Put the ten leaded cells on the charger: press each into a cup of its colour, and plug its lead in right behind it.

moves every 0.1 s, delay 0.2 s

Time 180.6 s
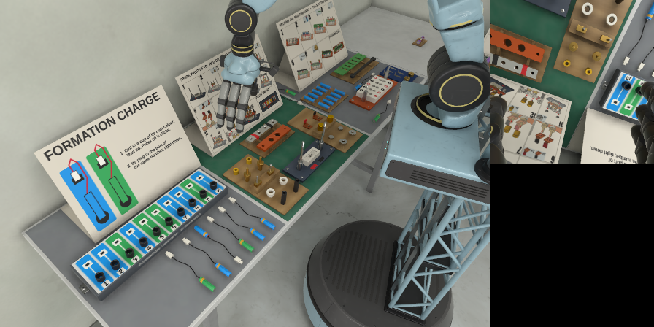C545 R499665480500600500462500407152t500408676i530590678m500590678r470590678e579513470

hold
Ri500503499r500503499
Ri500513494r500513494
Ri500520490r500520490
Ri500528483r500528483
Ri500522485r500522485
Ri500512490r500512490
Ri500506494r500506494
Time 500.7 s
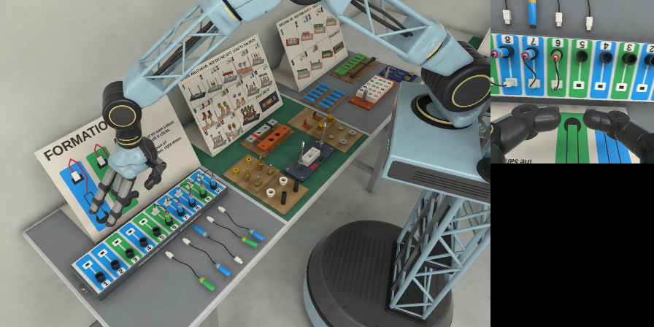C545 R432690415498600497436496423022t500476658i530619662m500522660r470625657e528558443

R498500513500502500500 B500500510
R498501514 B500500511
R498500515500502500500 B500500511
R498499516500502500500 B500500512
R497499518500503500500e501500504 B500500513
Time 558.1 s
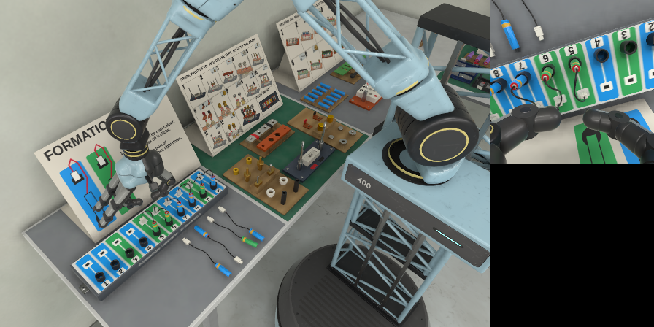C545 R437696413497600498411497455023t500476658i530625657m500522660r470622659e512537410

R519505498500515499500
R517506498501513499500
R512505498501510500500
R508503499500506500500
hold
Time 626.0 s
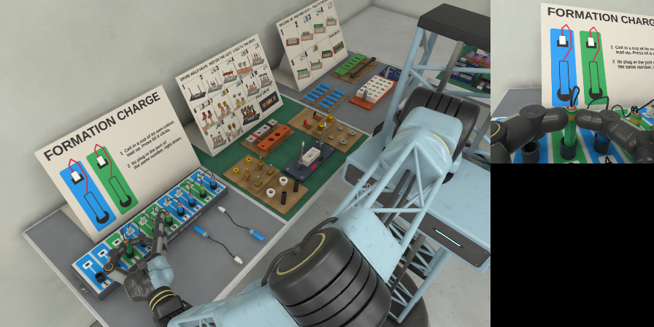C545 R425706385440500580580500560006t500483658i530606671m500513660r470607671e528610307

R500505500
R501505500
hold
hold
hold
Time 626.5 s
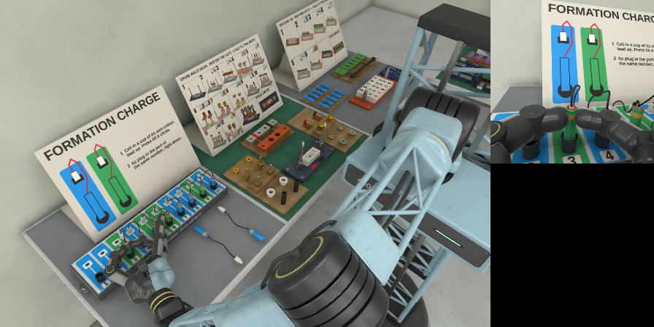C545 R425708385439500579579500561006t500483658i530606671m500513660r470607671e527612307

R500500500500503500500
R499500500500506500500t500507496i500506496m500491496r500505496
R499500500500508500500t500511494m500485492
R500500500500508500500t500513492i500504497m500480489r500504497
R500500500500505500500i500499500m500480488r500503498
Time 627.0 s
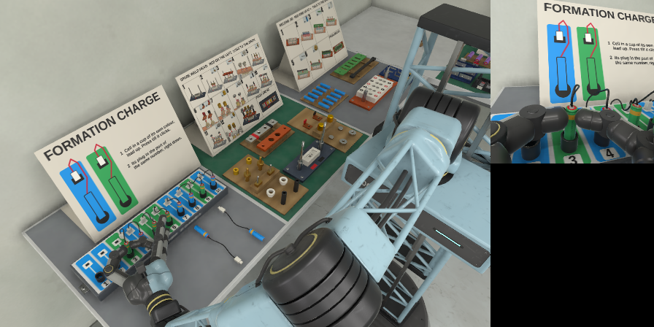C545 R425708385445500584584500555006t500484658i530610669m500513661r470607671e524612309

Rt500514491m500479487r500502498
R500502500i500495503
R500503500i500493504r500502498
R500504500i500492504
R500505500
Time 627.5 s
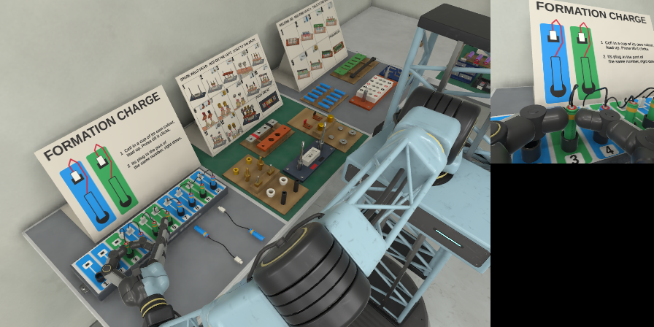C545 R425709385449500586586500551006t500484658i530606671m500513661r470603673e523612310

R500505501i500495503
R500506501i500494503
R500505500
R500505500i500498501
Ri500498500
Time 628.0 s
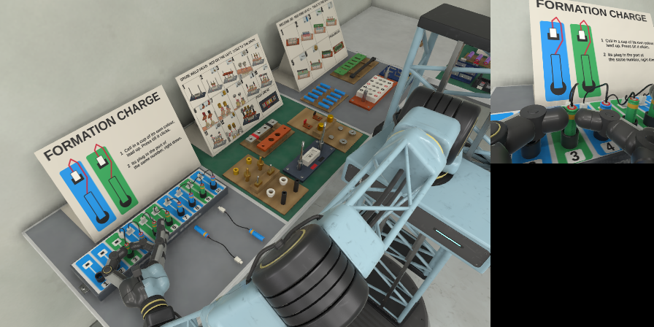C545 R425710385449500586586500551006t500484658i530596676m500513661r470602674e522614311

hold
hold
R500503500
R500502500
R500501500
R500500500
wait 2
Rt500507496m500489494r500503498
Rt500500499m500499500r500501500
Rt500499500m500501500
hold
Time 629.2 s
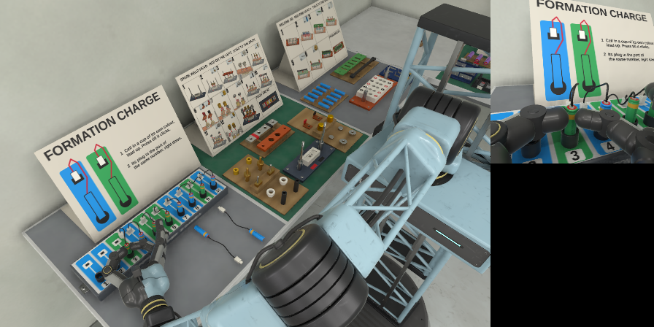C545 R425710385449500586586500551006t500484658i530594676m500513661r470601675e522613311

Rt500499500m500502500
Rt500498500i500502499m500502500
Rt500495500i500507497m500506500r500505497
Rt500492500i500518490m500508499r500513491
Rt500494500i500520489r500511493
Rt500497500i500516490r500514489
Ri500512491m500501500r500510492
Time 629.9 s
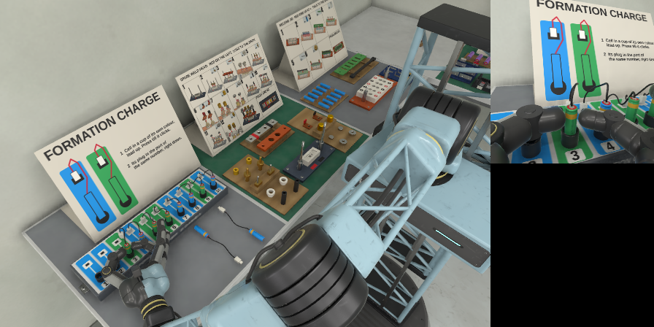C545 R425710385449500586586500551018t500478658i530605671m500520660r470609669e522613311

Ri500510492r500510491
hold
Rr500504496
hold
Ri500501499
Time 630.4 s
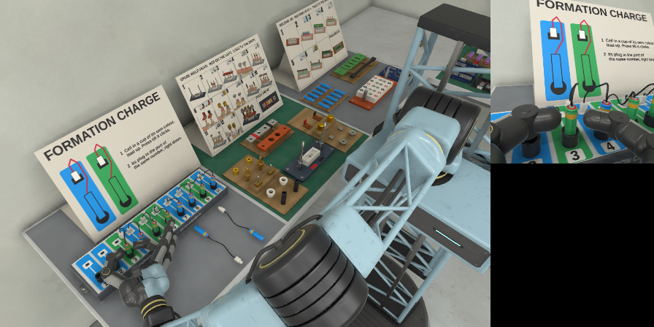C545 R425710385449500586586500551022t500476658i530623658m500522660r470623658e522613311

hold
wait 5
R504495495e507496495
R508490489500499499500
R508488487501496493500
R506489492502494487500
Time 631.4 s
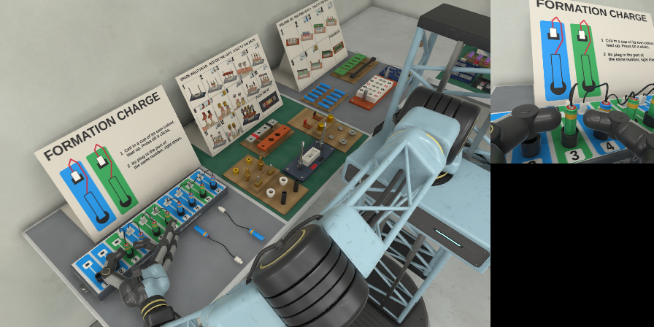C545 R426709384449500586586500551022t500476658i530625657m500522660r470624657e525611309

R504488496501493484500
R503488496501493483500
R502487498501494483500
R501486500500494483500
R500484500499493483500
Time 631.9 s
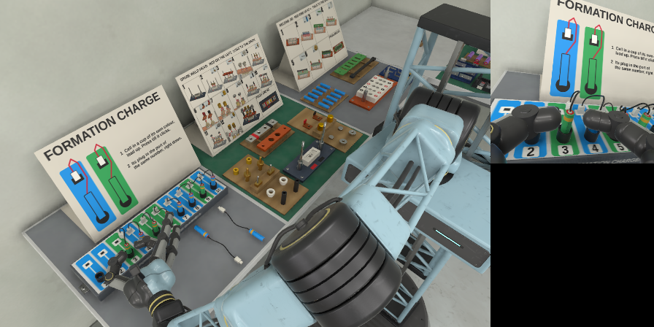C545 R429703379441512580576477560022t500476658i530625657m500522660r470624657e528594310

R500483499499492483500
R500483500499491483500
R500483501498491484500
R501483501498490485500
R501484500498490485500
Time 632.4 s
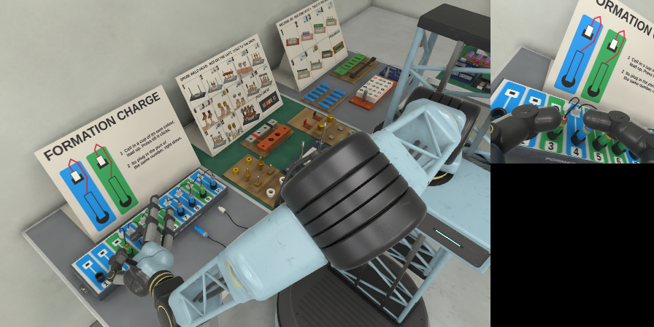C545 R429695379437532570556457571022t500476658i530625657m500522660r470624657e530571319

R501486500499489485500
R500488501499489485500
R500490502499488486500e504471521
R499492501500487486500
R500495502500487487500
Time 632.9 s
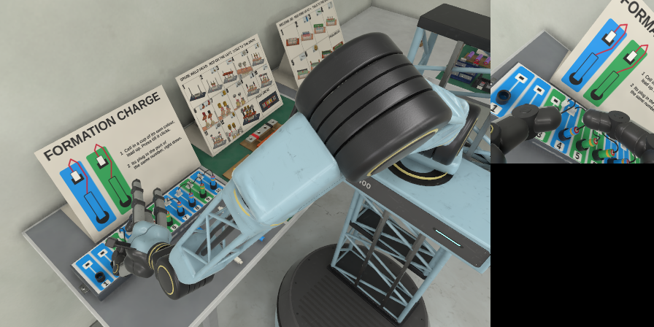C545 R429688379435551557527447580022t500476658i530625657m500522660r470624657e533552331

R499497503500487487500
R498497503501486487500
R497497504501486488500
R496498504501486489500
R495497505501485489500
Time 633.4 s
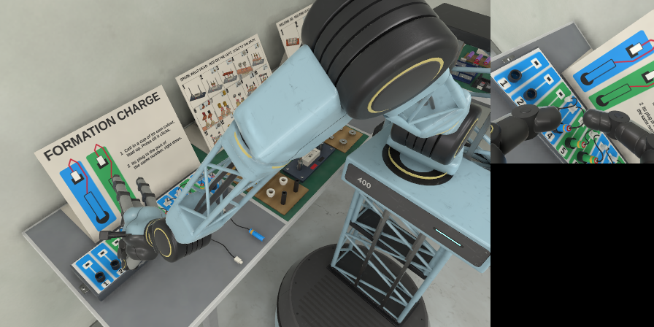C545 R429686380437566541493442582022t500476658i530625657m500522660r470624657e533542341

R494497505501485489500
R494498507501485490500
R493498506501484491500
R493498508502484491500
R493498508502484491500
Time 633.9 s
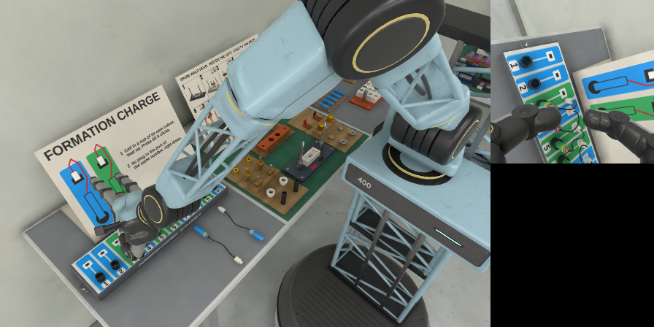C545 R426686382442577527460445573022t500476658i530625657m500522660r470624657e530537352

R493498507502484492500
R493497508502484492500
R494498508502483492500
R494499506502483493500
R494499507502483494500
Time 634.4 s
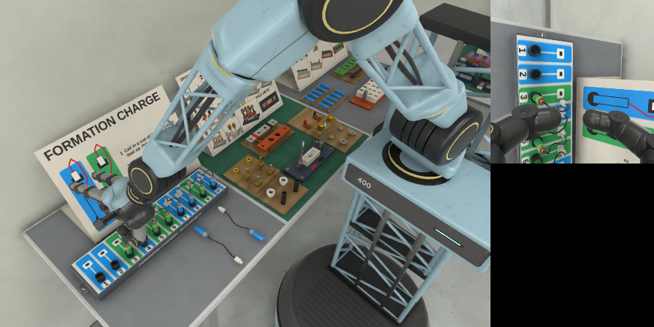C545 R422685386449585514432450554022t500476658i530625657m500522660r470624657e526534365

R495499507503483493500
R496499506503483493500
R496500505503483494500
R496501507502483494500
R496501506503483494500
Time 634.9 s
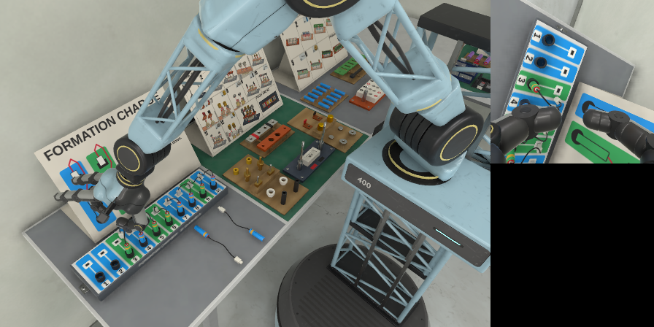C545 R420685389457590504413457526022t500476658i530625657m500522660r470624657e522533377

R496502506503484494500
R496503505503483494500
R497504506503483494500
R497504507503483494500
R498505505503483494500e490509508
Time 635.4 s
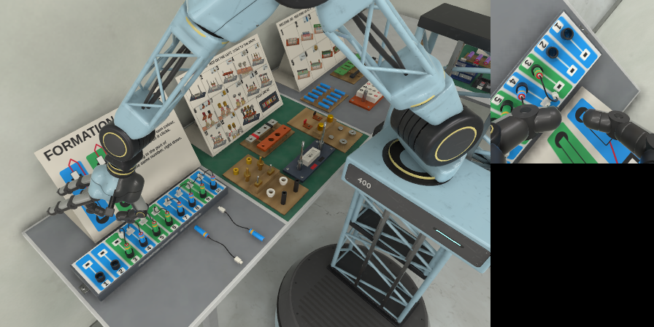C545 R418686392467594497406467494022t500476658i530625657m500522660r470624657e517535385

R498506506503483494500
R498506506503483494500
R498506506503484494500
R498506505503484494500
R497507505503483493500
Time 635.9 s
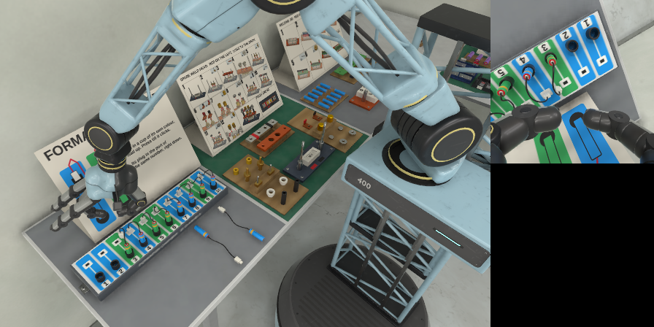C545 R417689395479598494410479463022t500476658i530625657m500522660r470624657e512539390

R497506506503483493500
R498507507503483494500
R498507505503484494500
R499505504502488495500
R499504502502492497500
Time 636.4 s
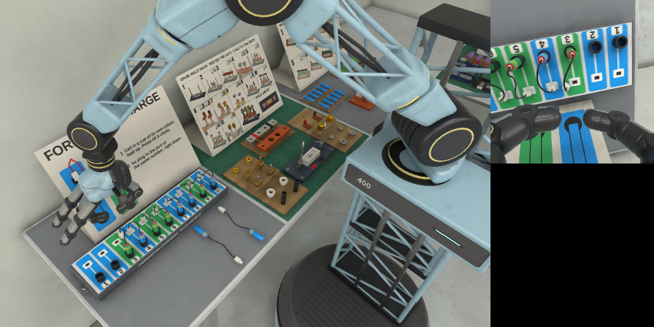C545 R416693399494600496426493433022t500476658i530625657m500522660r470624657e505546393

R499501501501496498500
R500500500
hold
hold
R500502499500502501500
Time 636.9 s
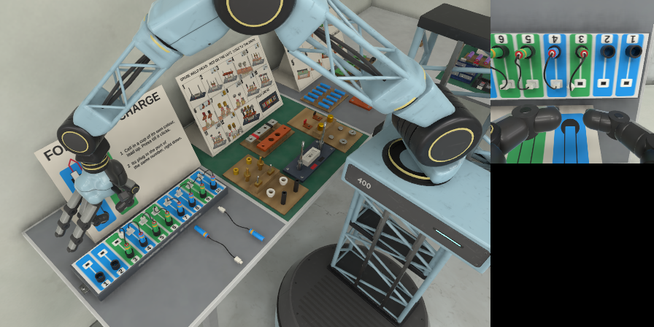C545 R416694399498600497431497427022t500476658i530625657m500522660r470624657e504548393

R500505499500505501500
R500508500500509501500
R500510500500512500500
R500511500501514501500
R499512499501514501500
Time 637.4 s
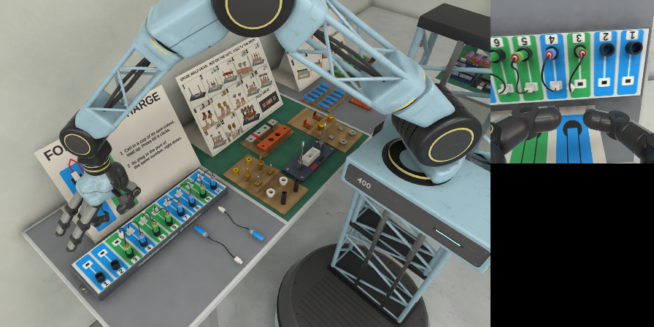C545 R416697399497600497425496434022t500476658i530625657m500522660r470624657e503550391

R500513499501512501500
R500515501500509501500
R500518500500506501500
R500519500
R501516499501501500500
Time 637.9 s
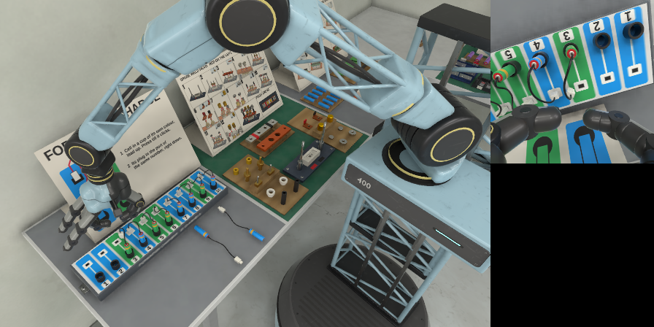C545 R416704399495600499412495452022t500476658i530625657m500522660r470624657e500554388

R501511499
R500505499
hold
hold
hold
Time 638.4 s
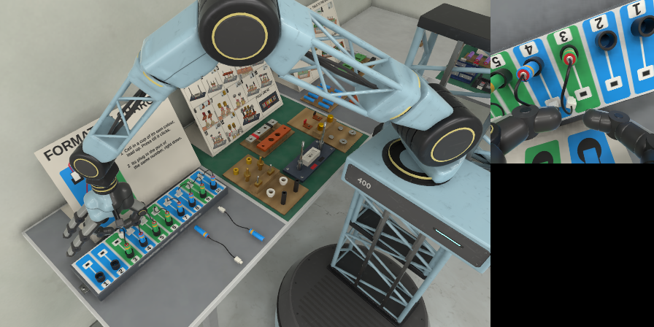C545 R416710399495600500411496454022t500476658i530625657m500522660r470624657e498557387

R500502500500503500500t500502500m500498500
R500505500500506500500t500505500m500495500
R500506500500507500500m500495500
R500506500500507500500m500496500
R500506500500507501500t500499500i500499501m500498499r500499501
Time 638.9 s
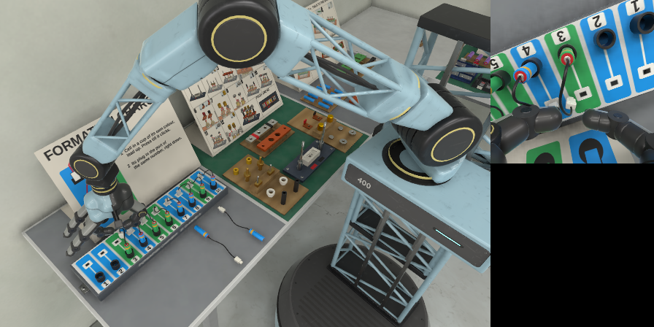C545 R416711399495600501409496459017t500479657i530625657m500519660r470624657e498558385

R500506500500506501500t500501500i500493506m500496498r500496504
R500503501500504500500t500500501i500501500m500499500r500501500
R499501501t500500501i500501500m500498500r500501500
Rt500502500i500497503m500496499r500495504
Rt500501501i500501499m500501501r500500499
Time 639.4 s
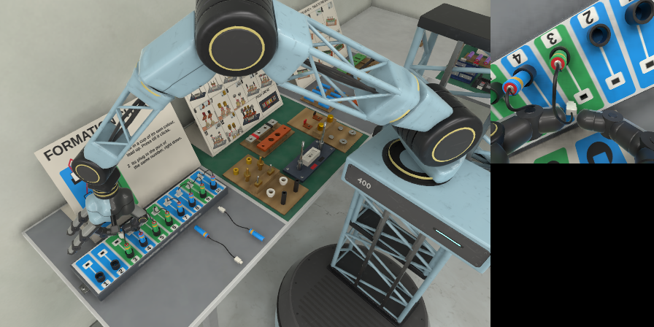C545 R416713399495600501405496469010t500481657i530622659m500515659r470624658e497560384

Rm500502501r500503497
R500501500r500503497
R500502500i500504496r500503497
Rt500499500r500503497
R500502501r500503497
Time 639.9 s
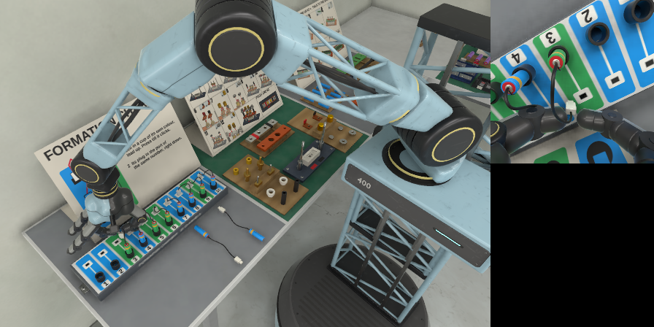C545 R416714399495600501405496468010t500482658i530621660m500516660r470619662e497560384

Ri500503497
Rt500499501
Rr500505496
Ri500503497
Rt500501501i500504496m500498500r500509492
